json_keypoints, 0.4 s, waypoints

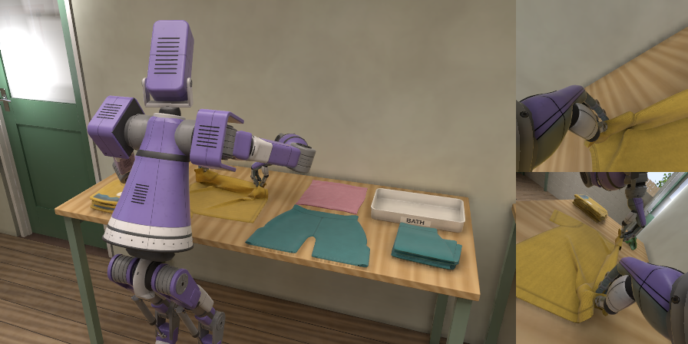R 514 -141 68, 0 -1 -100, 2 100 -1, 1, tips 17 42 123, 21 58 125, 4 58 125, -12 52 122. L 515 128 99, 0 -1 -100, -99 -16 0, 0, tips 16 -47 121, 23 -58 125, 3 -54 124, -12 -51 122. Base. Camera -1120 -777 879, 85 34 -39, 36 -93 -1
{"right": {"points": [514.5, -140.1, 187.9, 514.2, -152.0, 68.0, 514.6, -130.7, 67.8], "thumb": [16.7, 41.9, 122.5], "index": [21.4, 58.2, 125.5], "middle": [3.8, 58.4, 125.1], "ring": [-12.3, 52.2, 121.9]}, "left": {"points": [514.5, 128.5, 218.6, 505.1, 126.2, 98.6, 524.8, 129.4, 98.7], "thumb": [15.9, -46.5, 120.7], "index": [22.6, -57.8, 125.4], "middle": [3.3, -54.0, 123.9], "ring": [-12.2, -50.8, 121.7]}, "base": [0.0, 0.0, 0.000]}

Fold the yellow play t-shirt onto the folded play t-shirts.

{"right": {"points": [496.1, -140.7, 173.4, 496.5, -151.8, 53.5, 496.2, -131.8, 53.3], "thumb": [17.2, 57.0, 116.3], "index": [20.4, 45.7, 120.8], "middle": [3.8, 52.0, 122.2], "ring": [-12.3, 52.9, 121.9]}, "left": {"points": [487.1, 129.1, 200.1, 477.6, 126.1, 80.1, 496.6, 132.3, 80.1], "thumb": [20.7, -76.9, 101.6], "index": [19.1, -31.8, 112.4], "middle": [4.6, -44.1, 118.7], "ring": [-12.2, -50.7, 121.7]}}
